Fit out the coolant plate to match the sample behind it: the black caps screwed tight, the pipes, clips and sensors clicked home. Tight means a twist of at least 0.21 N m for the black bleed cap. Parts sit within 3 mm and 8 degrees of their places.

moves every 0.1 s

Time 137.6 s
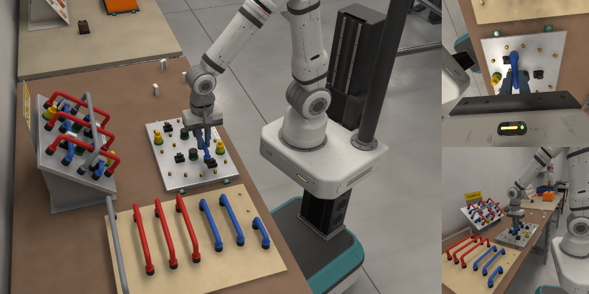C540 R488719515502600499405501468013e552600542

R465499546
R465500546
R465500547
R464499547
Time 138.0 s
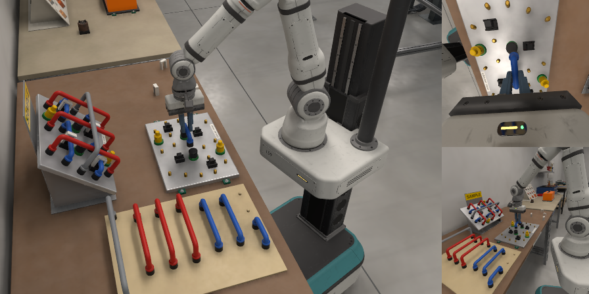C540 R474719533501600499405501468013e543602546

R464499546
R466500544
R469502540
R478508529
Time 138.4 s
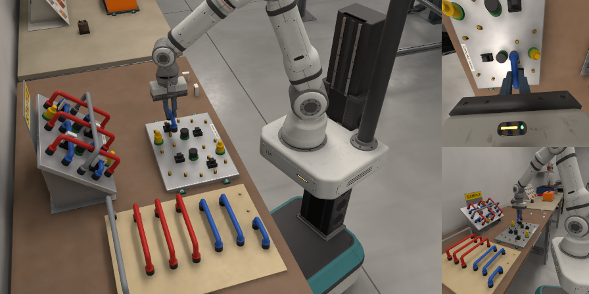C540 R460719551501600499405501468013e533605551

R488513515
R496514505
R499511501
R500507500
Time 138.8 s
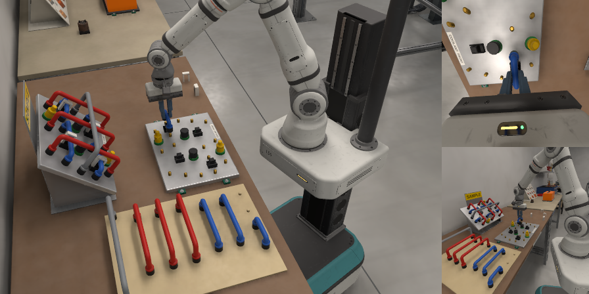C540 R457724555501600499405501468013e528607552

R500502500
hold
hold
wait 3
R500506500
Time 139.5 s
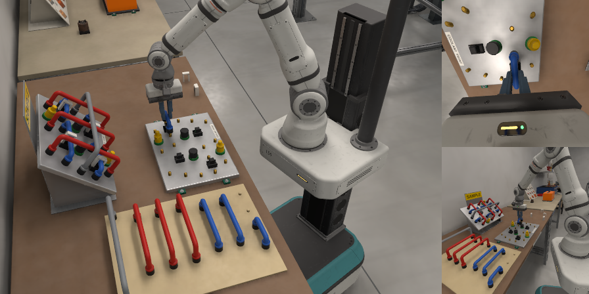C540 R457724555501600499405501468013e528607552

R500512500
R501515499
R501514499
R501513500
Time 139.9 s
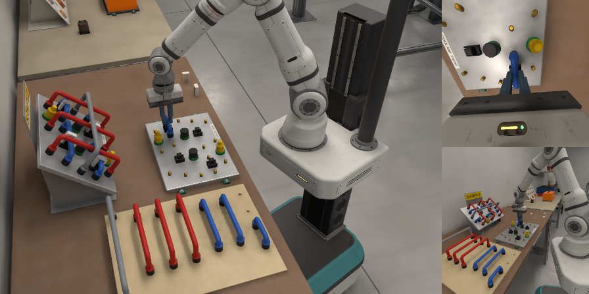C540 R457729555501600500405501468013e525609552

R500514500
R500514500
hold
hold
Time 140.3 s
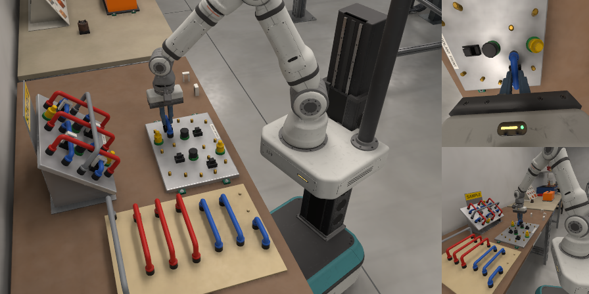C540 R457729555500600500405500468013e524609552

R500504500
R500498500
R500496500
hold
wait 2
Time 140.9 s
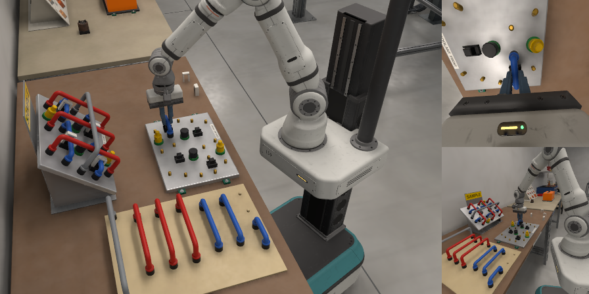C540 R457729555501600500405501468013e525609552

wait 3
R500498500500500500512
R500499500
R500500500
hold
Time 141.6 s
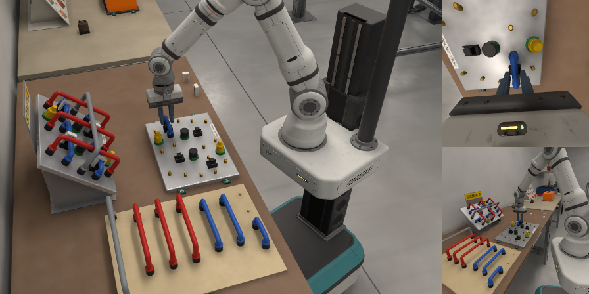C540 R456729555501600500405500468025e525609552

R501501500
hold
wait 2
R500492500
R501483499
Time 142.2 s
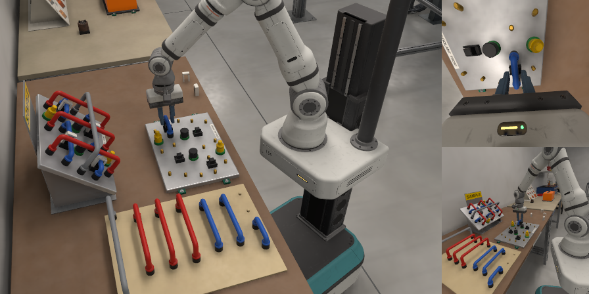C540 R457729555501600500405501468025e525609552

R506479492
R512482482
R520488468
R526494458500500500503
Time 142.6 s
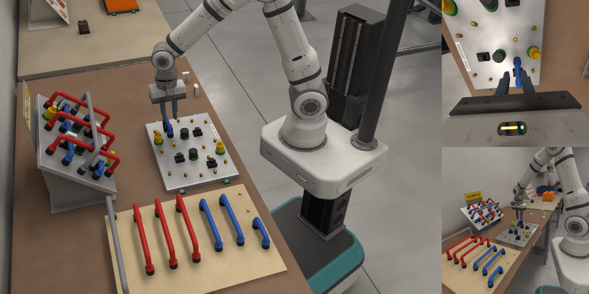C540 R461721548501600500405501468025e533605549

R530498453
R531499452
R531499453
R531499452
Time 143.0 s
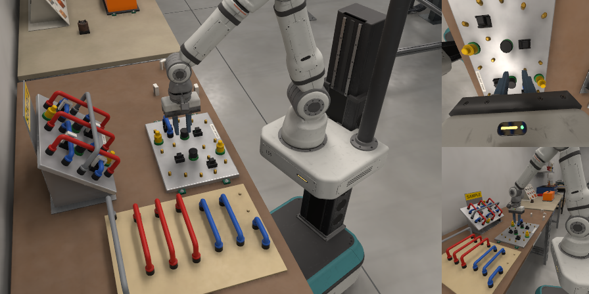C540 R474721529500600500405501468028e542602544

R531500452
R531500452
R531500452
R530499452
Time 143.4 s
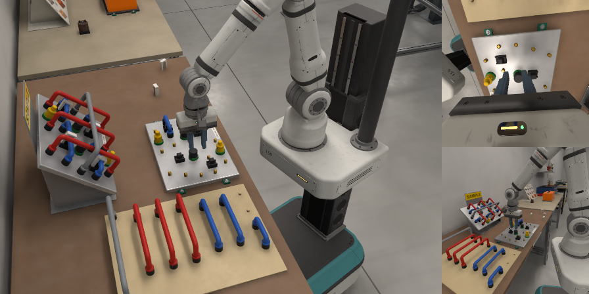C540 R487721510500600501405501468028e549601540

R530500452
R531500452
R531500451
R531499451
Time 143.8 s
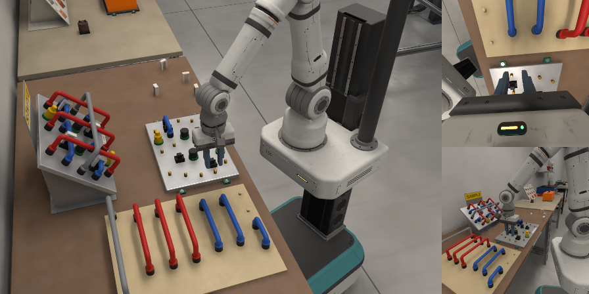C540 R500720491500600501405501468028e552601535

R531500452
R531500452
R531500451
R531500451
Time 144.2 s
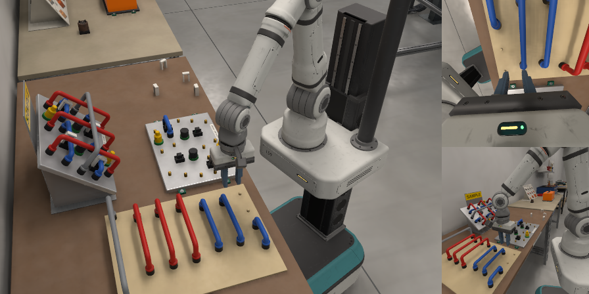C540 R513720471500600501405501468028e554602528

R531500452
R530500452
R529501453
R527503457
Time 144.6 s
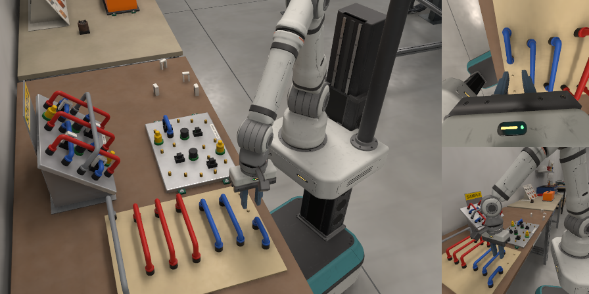C540 R525720452500600501405501468028e555604518

R519508471
R510512484
R503513494
R501511498
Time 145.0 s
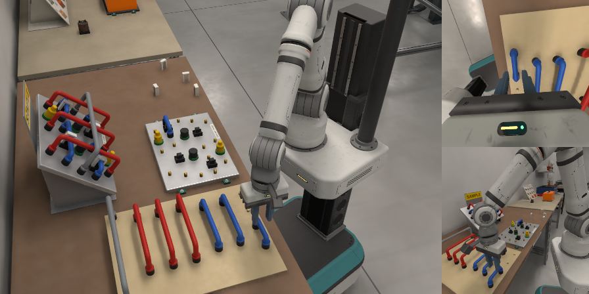C540 R531724444501600501405501468028e555607511

R500507500
hold
hold
hold
R500506500
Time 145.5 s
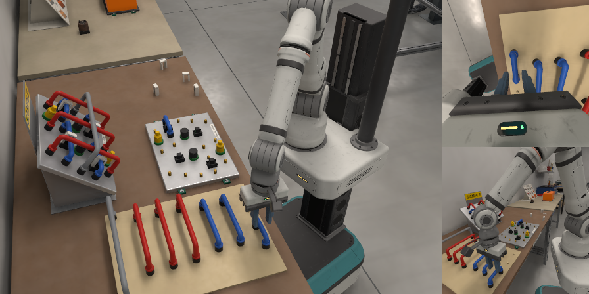C540 R531726444501600500405501468028e555608510

R500512501
R500515501
R500512500
R500507500
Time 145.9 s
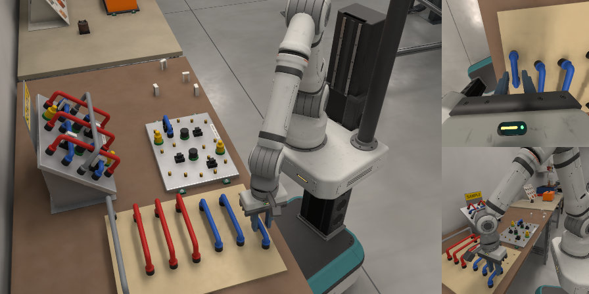C540 R531731444501600500405501468028e554609507

hold
hold
R500500500500500500473
hold
hold
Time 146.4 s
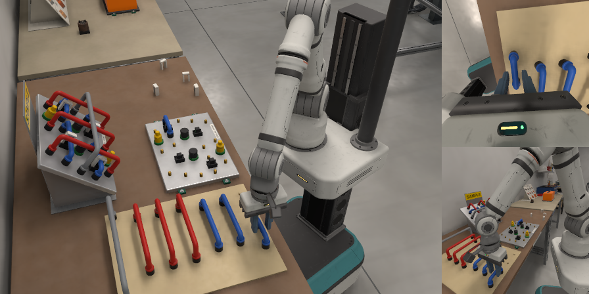C540 R531732444501600500405501468027e554609506

hold
hold
hold
hold
hold
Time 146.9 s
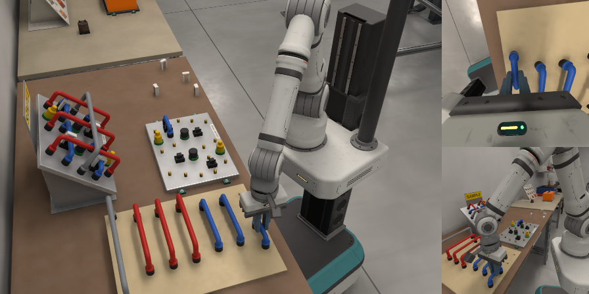C540 R531732444501600500405501468013e554609506

R500491500
R500483502
R496478509
R490480519
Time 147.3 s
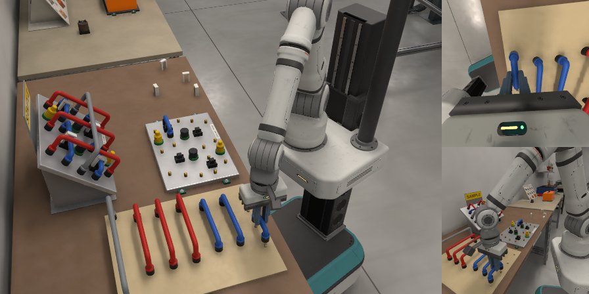C540 R530725446501600500405501468013e555607510

R482485533
R477491545
R475495550
R475496551
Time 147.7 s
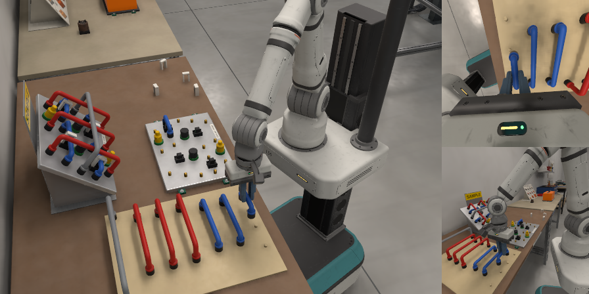C540 R520722464501600500405501468013e555603523

R474496551
R474496552
R474496551
R474497551
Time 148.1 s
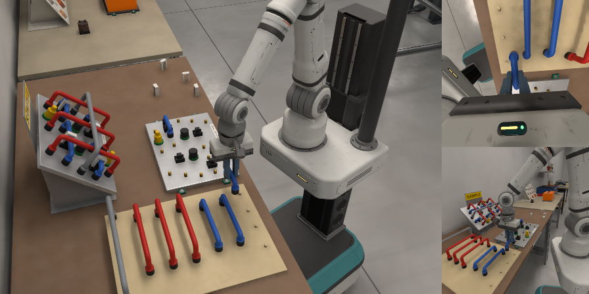C540 R510720485501600499405501468013e556600534

R474497551
R474497551
R475497549
R477499545
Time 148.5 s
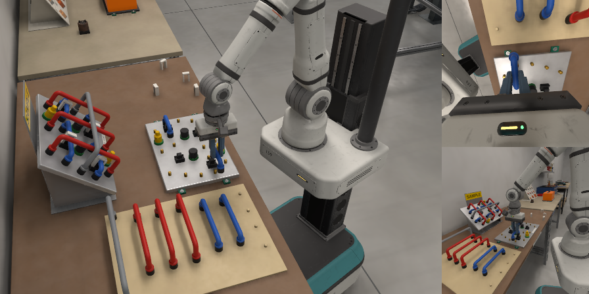C540 R499719505501600499405501468013e557599541

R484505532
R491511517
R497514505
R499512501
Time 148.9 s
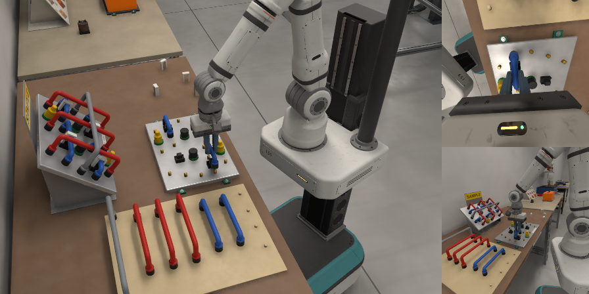C540 R496724511501600500405501468013e554600541

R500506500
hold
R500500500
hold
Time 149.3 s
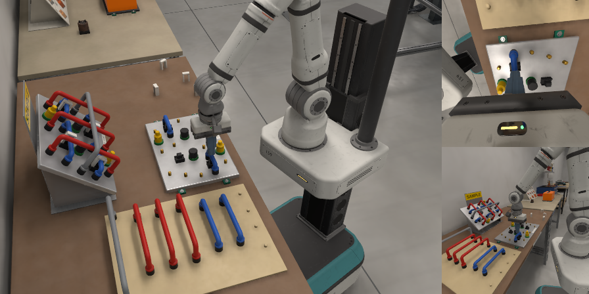C540 R496725511501600500405501468000e553600541

hold
hold
hold
R500500500500500500527
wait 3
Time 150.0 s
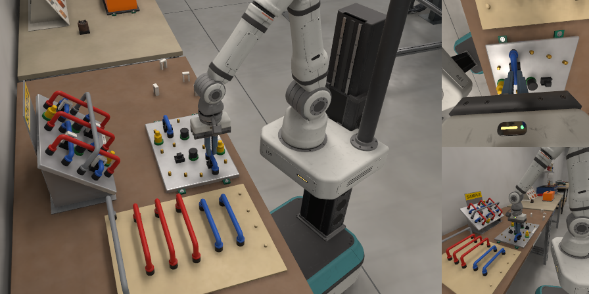C540 R496725511501600500405501468011e553600541

hold
hold
hold
hold
R501504500
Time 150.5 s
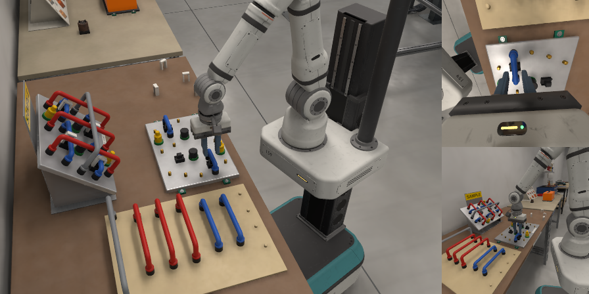C540 R496725511501600500405501468027e553600541

R501508499
R501510499
R500509500
hold
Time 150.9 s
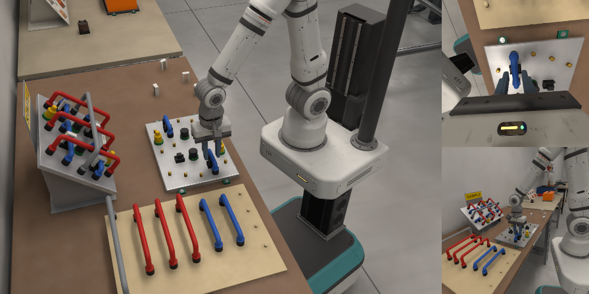C540 R496729511501600500405501468027e550600539

hold
hold
R500500500500500500473
hold
hold
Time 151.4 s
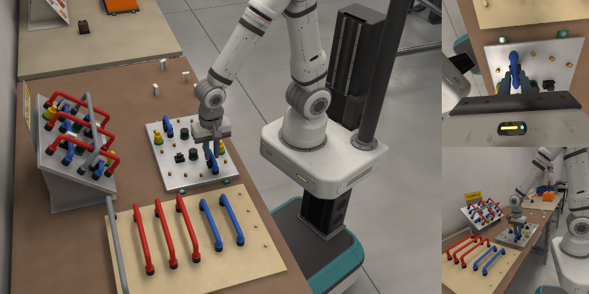C540 R496729511501600500405501468014e550601539

hold
hold
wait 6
R500503500
R500507499
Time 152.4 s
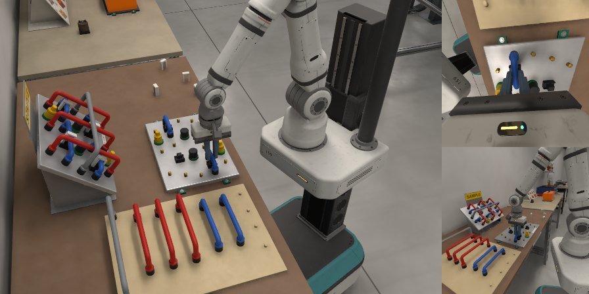C540 R496729511501600500405501468013e549601539

R500511499
R500514499
R500514499
hold
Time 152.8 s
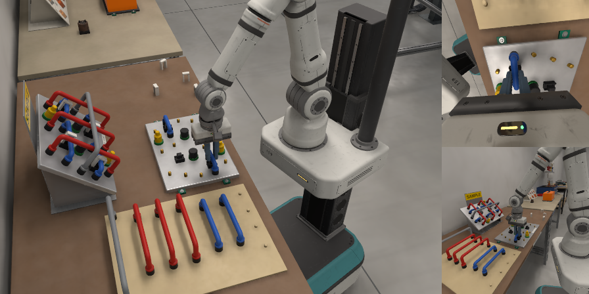C540 R496730511501600500405501468013e548601538

hold
hold
R500503500
R500497500
R500496500
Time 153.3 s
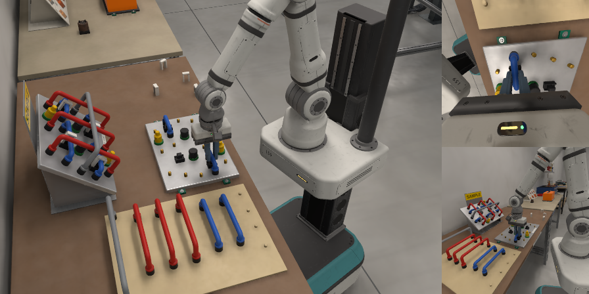C540 R496730511501600500405501468013e549601539

hold
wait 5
R500498500500500500512
R500499500
R500500500
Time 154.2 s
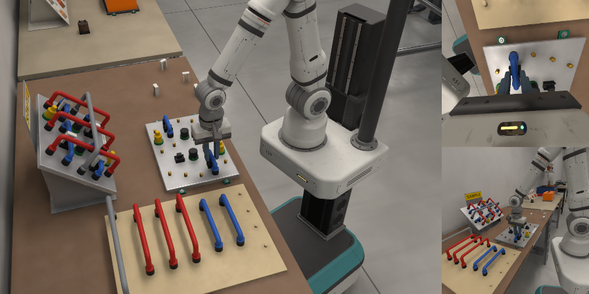C540 R496730511501600500405501468024e549601539

hold
hold
hold
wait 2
R501492500
